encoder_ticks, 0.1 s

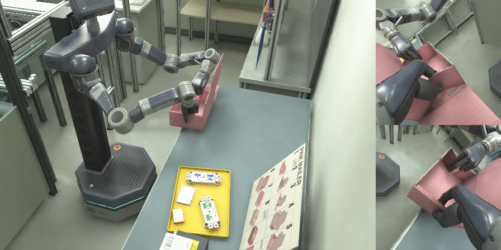R joints 30 80 -64 64 95 -96 -63, 542 -143 906, 2 -14 -99, -11 98 -14, 3, tips 16 38 122, 19 57 124, 8 56 123, -10 44 57, -21 41 52. L joints 20 60 -36 63 88 -104 -65, 510 73 887, -13 -23 -97, 17 95 -25, 0, tips 13 -43 122, 25 -51 126, 5 -55 126, -10 -43 55, -21 -43 50. Torso joints 465. Base. Camera 929 -1376 1954, -23 73 -64, 96 30 0
2387,2958,1325,2776,3129,955,1334,3,16,38,122,19,57,124,8,56,123,-10,44,57,-21,41,52,2274,2735,1635,2760,3049,861,1303,0,13,-43,122,25,-51,126,5,-55,126,-10,-43,55,-21,-43,50,465,0,0,2048

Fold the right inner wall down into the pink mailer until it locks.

2398,2942,1349,2753,3151,954,1309,0,20,73,103,20,38,116,5,40,114,-10,42,57,-21,41,52,2272,2724,1631,2719,3045,854,1296,0,22,-80,98,16,-27,113,5,-33,113,-10,-42,56,-21,-42,51,464,0,0,2048
